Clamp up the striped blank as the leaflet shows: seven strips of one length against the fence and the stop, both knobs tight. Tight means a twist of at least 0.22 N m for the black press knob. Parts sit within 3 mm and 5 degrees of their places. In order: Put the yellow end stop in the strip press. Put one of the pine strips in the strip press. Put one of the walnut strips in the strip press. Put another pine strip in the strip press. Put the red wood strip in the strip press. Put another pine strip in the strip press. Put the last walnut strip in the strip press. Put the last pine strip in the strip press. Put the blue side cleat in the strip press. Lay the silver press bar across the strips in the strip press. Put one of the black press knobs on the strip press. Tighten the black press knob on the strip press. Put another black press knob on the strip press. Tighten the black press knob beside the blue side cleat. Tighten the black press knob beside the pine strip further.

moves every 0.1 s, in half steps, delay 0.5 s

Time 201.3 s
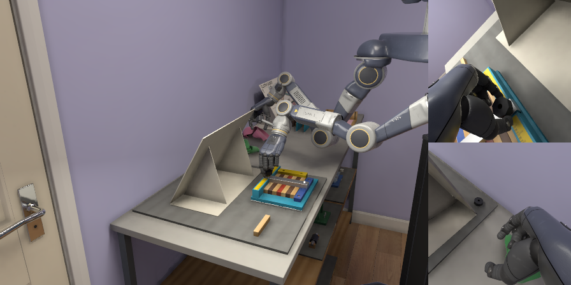C520 R547614617494596474403500523026t515518625i515575625m506543574r490540566l479539560e613617585 L545634540500600500563500578017t515476624i515432626m506457574r490460566l479461559e618593505

L503500499502602501500m500500497r500500497l500500498
L504500499502602501500i500526490m500500497r500500497l500500498
L504500499500602500500
L503500497501602498500t505476492m500500497r500499497l500499498
L502500494501602498500
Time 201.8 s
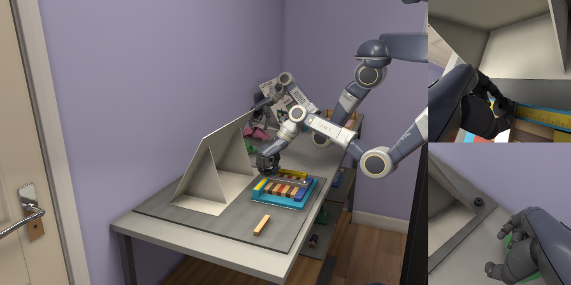C520 R547613617494596474403500523026t515518625i515575625m506543574r490540566l479539560e612617585 L546634540501600499600499506014t517474624i516434625m506456571r490460563l479461557e624609488

L501500496501602498500m500500497l500499498
L501500496501596498500t501476492m500499498r499499498
L503500497501586498500
L504500495501576498500m500499499r499499499l500499499
L504498495501546498500
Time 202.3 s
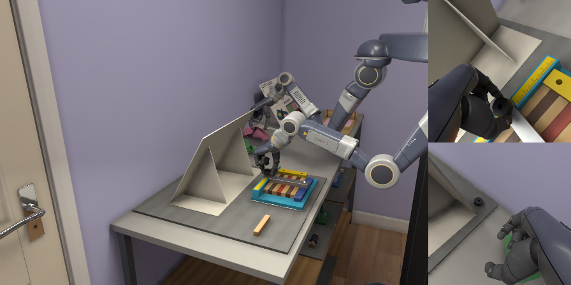C520 R547614617494596474403500523026t515518625i515575625m506543574r490540566l479539560e612617585 L546634540500600499561499421014t515474624i515434625m507456566r491460559l479460554e620610478

hold
hold
Lt499476492r500499500
Rt500499500i500501500 Lt499482495i504520494
Lt500494499i501507499
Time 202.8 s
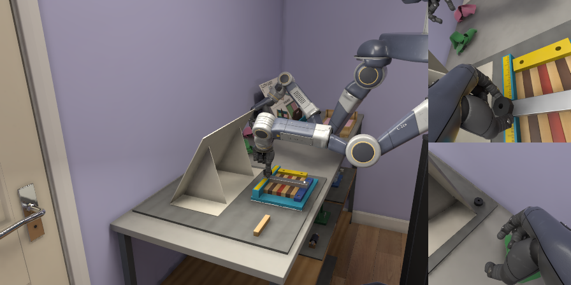C520 R547614617494596474403500523026t515518625i515575625m506543574r490540566l479539560e613617585 L546634540499600500479500402014t518474624i515434625m507455563r490458556l479459551e605592481

Lt501501500i500499500r500501500
Lt501502500i499498500
Lt501503500i500498500
Lt500504500i500497500
Lt499506500i501493499m500501505r500500503l500502504
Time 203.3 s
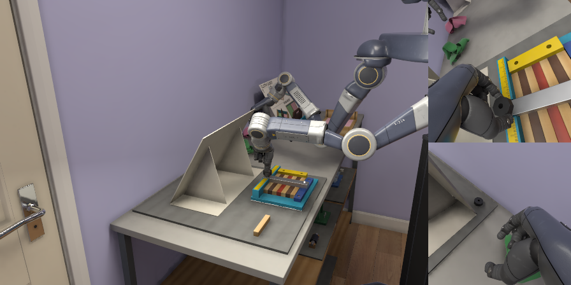C520 R547614617494596474403500523026t515518625i515575625m506543574r490540566l479539560e613617585 L546634540499600500473500404014t517474624i515433626m507455563r490457556l478458551e603589482

Lt498505500m500501506r500501504l500501503
L503498499t498503500i500497499m500500507r500501508l501502506
Lm500500506l501501504
Li500501500m500500505l500500503
Lt499500500r500500502l500500502
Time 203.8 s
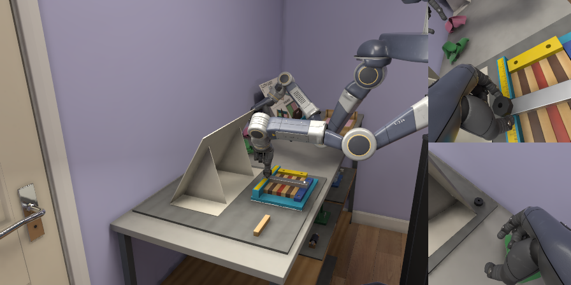C520 R547613617494596474403500523027t515517625i515576625m506543574r490540566l479539560e613617585 L546634539500600500473500404020t518477624i515429626m507455563r490458556l478458551e603589482

L503494499m500500502
L504476499r500500501
R499498497 L508456496l500500501
R477502499 L514456475502488501500
R454504500501498498500 L524468451502476501500
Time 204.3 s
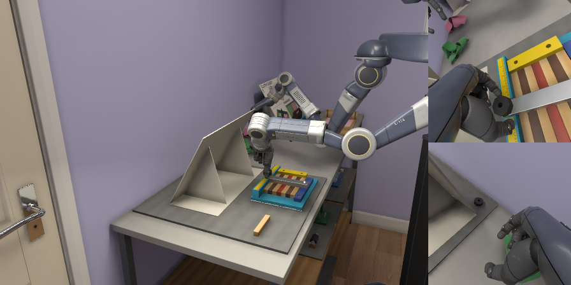C520 R547614617494596474403500523027t515517625i515576625m506543574r490540566l479539560e612617585 L546634539500600500473500404026t516482624i515424625m507456572r490460564l479461558e603589482

R435508498501496498500 L537480432504466501500
R425510496501496498500 L543486421503458503500
R420512499500494500500 L548488413503454503500
R408518499500488500500 L554488400504448501500
R395526493502482501500 L560490387504440501500
